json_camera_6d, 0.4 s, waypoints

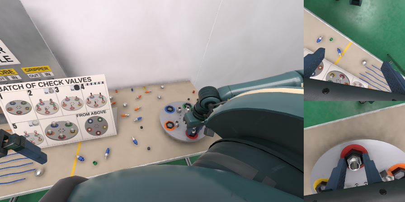R 188 138 529, 0 71 70, -98 14 -15, 32. L -295 150 232, 0 71 70, -83 40 -40, 110. Base. Head -34 45. Camera 535, 0 -71 -70
{"right": {"position": [0.188, 0.138, 0.529], "rotation": [0.206, 0.688, -0.696, -0.979, 0.145, -0.146], "gripper": 0.032}, "left": {"position": [-0.295, 0.150, 0.232], "rotation": [0.565, 0.580, -0.587, -0.825, 0.398, -0.401], "gripper": 0.110}, "base": [0.000, 0.000, 0.000], "head": [-0.599, 0.780]}

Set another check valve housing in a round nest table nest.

{"right": {"position": [0.188, 0.131, 0.522], "rotation": [0.205, 0.688, -0.696, -0.979, 0.144, -0.146], "gripper": 0.039}, "left": {"position": [-0.295, 0.150, 0.232], "rotation": [0.565, 0.580, -0.587, -0.825, 0.398, -0.401], "gripper": 0.110}, "base": [0.000, 0.000, 0.000], "head": [-0.598, 0.780]}
